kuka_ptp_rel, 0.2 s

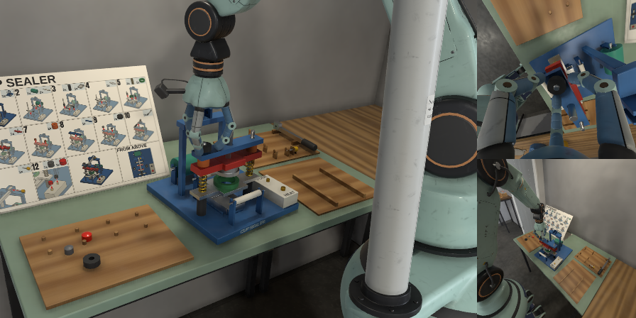R joints -23 17 113 -4 43 78, 395 169 193, 0 0 -100, 61 -79 0, 42, tips 0 -29 147, 25 15 146, -25 15 147. Torso joints 280. Base. Camera -325 650 571, 71 -57 -43, -60 -80 7

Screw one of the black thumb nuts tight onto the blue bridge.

PTP_REL {A1 -0.02, A2 0.00, A3 0.00, A4 -0.04, A5 0.03, A6 -21.96}
GRIP(42.1)
